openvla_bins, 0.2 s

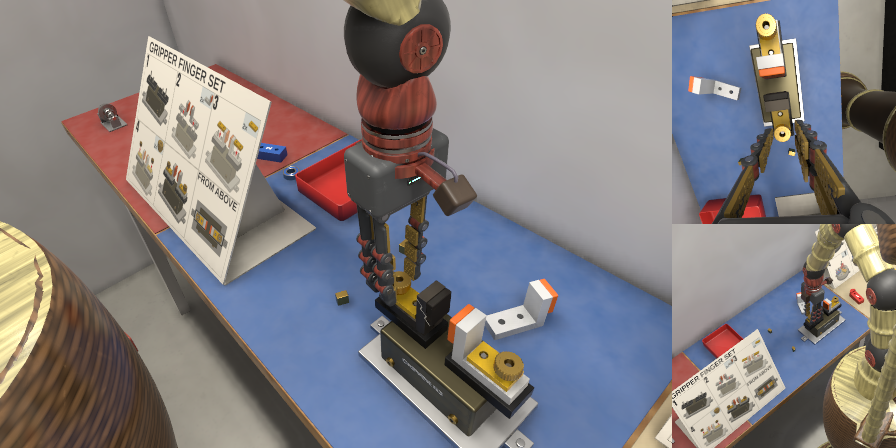R 72 57 548, 9 75 66, -82 43 -37, 35. Camera 554, -9 -75 -66

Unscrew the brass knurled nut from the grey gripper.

128 129 128 135 191 184 67
